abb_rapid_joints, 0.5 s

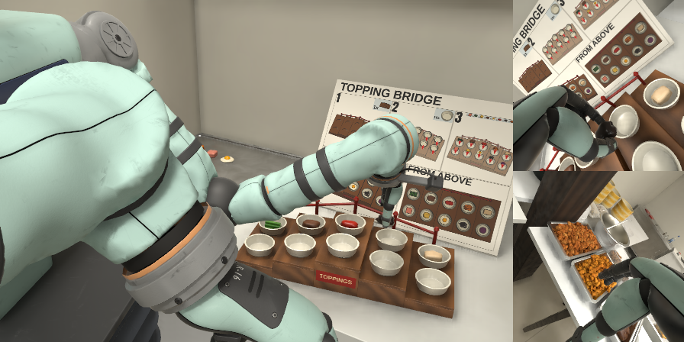R joints 80 83 -64 141 -143 94 -127, 390 -211 284, -1 0 -100, 100 0 -1, 81, tips 13 -10 103, 18 89 104, 3 89 105. L joints 36 4 9 91 19 -145 120, 504 336 118, -1 0 -100, -15 -99 0, 11, tips 13 -23 104, 13 -57 105, 5 -37 60. Torso joints 325. Base. Camera 420 -430 557, -18 89 -43, 98 19 0
T_ROB_R: MoveAbsJ [79.6,83.4,-64.3,141.2,-142.9,93.7,-127.1], vmax, fine, tool0;
T_ROB_R: g_MoveTo 80.6;
T_ROB_R: Set_thumb [12.6,-10.3,103.3];
T_ROB_R: Set_index [17.8,89.0,104.3];
T_ROB_R: Set_middle [3.4,89.5,105.3];
T_ROB_L: MoveAbsJ [35.5,4.0,9.5,91.2,18.9,-144.6,120.5], vmax, fine, tool0;
T_ROB_L: g_MoveTo 11.3;
T_ROB_L: Set_thumb [12.7,-23.1,104.0];
T_ROB_L: Set_index [13.0,-57.3,105.4];
T_ROB_L: Set_middle [5.0,-36.7,60.0];
Set_torso [325.0];
Set_base [0.0,0.0,0.0];

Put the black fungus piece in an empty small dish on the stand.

T_ROB_L: MoveAbsJ [35.0,4.5,7.3,87.9,18.3,-140.6,121.4], vmax, fine, tool0;
T_ROB_L: g_MoveTo 8.6;
T_ROB_L: Set_thumb [12.7,-24.9,103.6];
T_ROB_L: Set_index [13.1,-55.9,104.4];
T_ROB_L: Set_middle [5.0,-36.6,60.3];
